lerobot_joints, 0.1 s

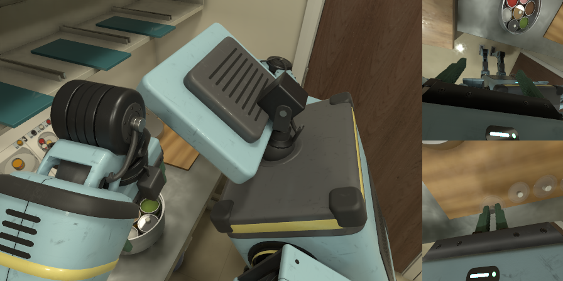R joints 129 74 -90 117 96 -96 48, 434 -375 945, 0 0 -100, -8 -100 0, 13. L joints 144 50 -53 116 -43 115 -93, 308 218 1206, 0 -21 -98, -2 -98 21, 110. Torso joints 365. Base. Camera 129 464 1582, 22 -75 -63, -95 -31 4
{"right_j1.pos": 129.3, "right_j2.pos": 73.7, "right_j3.pos": -90.4, "right_j4.pos": 116.8, "right_j5.pos": 96.2, "right_j6.pos": -96.4, "right_j7.pos": 47.9, "right_grip.pos": 11, "left_j1.pos": 143.7, "left_j2.pos": 50.0, "left_j3.pos": -53.0, "left_j4.pos": 115.6, "left_j5.pos": -43.2, "left_j6.pos": 115.2, "left_j7.pos": -93.3, "left_grip.pos": 100, "t1.pos": 365.2, "forward.pos": 0.0, "left.pos": 0.0, "turn_left.pos": 0.0}

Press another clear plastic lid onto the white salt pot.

{"right_j1.pos": 129.6, "right_j2.pos": 69.8, "right_j3.pos": -89.2, "right_j4.pos": 117.9, "right_j5.pos": 97.5, "right_j6.pos": -97.1, "right_j7.pos": 53.0, "right_grip.pos": 6, "left_j1.pos": 143.6, "left_j2.pos": 50.1, "left_j3.pos": -53.0, "left_j4.pos": 115.6, "left_j5.pos": -43.2, "left_j6.pos": 115.3, "left_j7.pos": -93.4, "left_grip.pos": 100, "t1.pos": 365.3, "forward.pos": -0.1, "left.pos": -0.1, "turn_left.pos": 0.0}
